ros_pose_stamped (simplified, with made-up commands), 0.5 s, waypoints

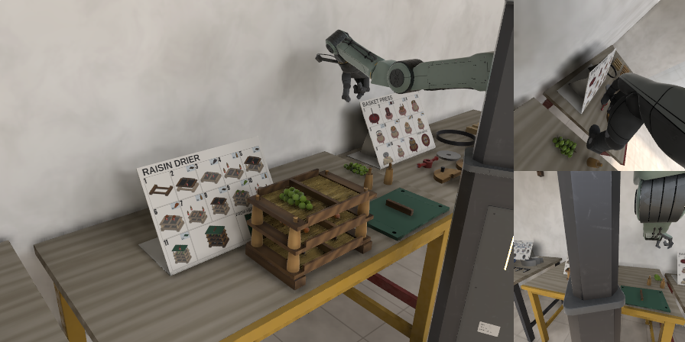R 592 543 276, -8 -14 -99, 93 -36 -3, 34, tips 21 19 134, 21 93 135, 8 53 89, -13 48 79. Base. Camera -1239 168 782, 84 36 -41, 40 -92 1
pose: {position: {x: 0.5925, y: 0.5434, z: 0.2757}, orientation: {x: 0.821, y: 0.565, z: -0.074, w: 0.034}}
gripper: {position: 0.0343}
thumb: {thumb_x: 0.0209, thumb_y: 0.0194, thumb_z: 0.1342}
index: {index_x: 0.0211, index_y: 0.0929, index_z: 0.1348}
middle: {middle_x: 0.0080, middle_y: 0.0527, middle_z: 0.0894}
ring: {ring_x: -0.0134, ring_y: 0.0485, ring_z: 0.0793}
base: {forward: 0.0000, left: 0.0000, turn_left: 0.000}

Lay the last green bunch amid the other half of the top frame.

pose: {position: {x: 0.5891, y: 0.5397, z: 0.2173}, orientation: {x: 0.821, y: 0.564, z: -0.074, w: 0.034}}
gripper: {position: 0.0355}
thumb: {thumb_x: 0.0208, thumb_y: 0.0190, thumb_z: 0.1341}
middle: {middle_x: 0.0081, middle_y: 0.0528, middle_z: 0.0891}
ring: {ring_x: -0.0134, ring_y: 0.0485, ring_z: 0.0794}
